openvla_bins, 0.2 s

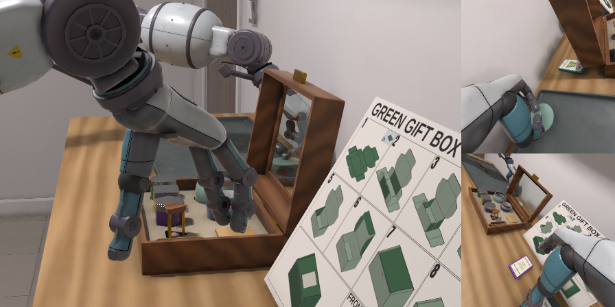R -55 78 715, -2 97 25, 74 -16 65, 119, tips 21 -14 152, 30 130 154, 6 130 155. L 124 5 1471, -1 97 25, -83 -15 54, 2, tips 24 -41 134, 28 -70 136, 9 -56 78. Base. Camera 423, 1 -97 -26

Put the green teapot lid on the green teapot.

128 128 128 128 128 128 255 128 128 128 128 128 128 128 128 128 127 108 122 128 128 128 0 128 128 128 128 128 128 128 128 128 128 128 128
